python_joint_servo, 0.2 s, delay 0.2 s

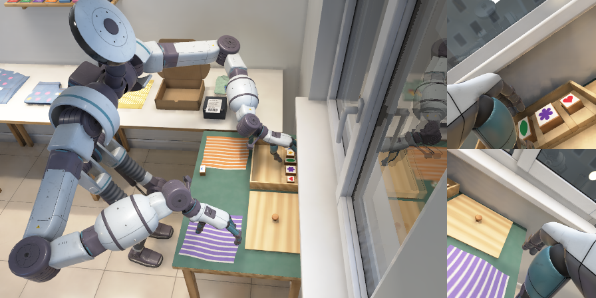R joints 41 75 -16 129 -128 71 -135, 603 -380 159, 0 0 -100, 100 0 0, 119, tips 21 -13 152, 30 130 154, 6 130 155. L joints 105 43 -102 109 13 -70 96, 804 128 65, 34 4 -94, -93 -11 -35, 60, tips 21 -18 153, 30 -98 155, 6 -98 155. Torso joints 433. Camera 837 -1026 1270, -20 68 -71, 97 23 -5
right.servo_j([0.717, 1.301, -0.279, 2.255, -2.241, 1.232, -2.358])
right.gripper.move(0.119)
right.move_thumb(0.021, -0.013, 0.152)
right.move_index(0.030, 0.130, 0.154)
right.move_middle(0.006, 0.130, 0.155)
left.servo_j([1.826, 0.750, -1.772, 1.904, 0.234, -1.217, 1.680])
left.gripper.move(0.060)
left.move_thumb(0.021, -0.018, 0.153)
left.move_index(0.030, -0.098, 0.155)
left.move_middle(0.006, -0.098, 0.155)
torso.move(0.433)

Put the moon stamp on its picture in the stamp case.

right.servo_j([0.718, 1.301, -0.279, 2.255, -2.241, 1.233, -2.358])
left.servo_j([1.880, 0.829, -1.761, 2.049, 0.341, -1.279, 1.643])
